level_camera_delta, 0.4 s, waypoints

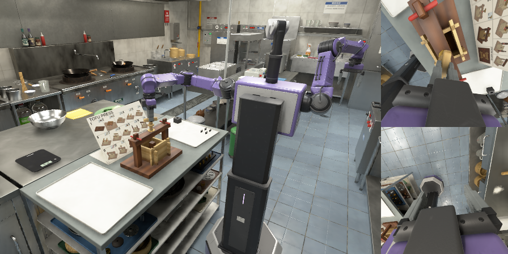R 989 347 1451, 0 100 0, 86 0 -52, 94. L -218 523 1253, 0 100 0, -39 0 92, 17. Base. Camera 805, 1 42 91, 100 -2 0

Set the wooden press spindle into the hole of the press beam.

R500500500 L500507500500499500483 B500500500
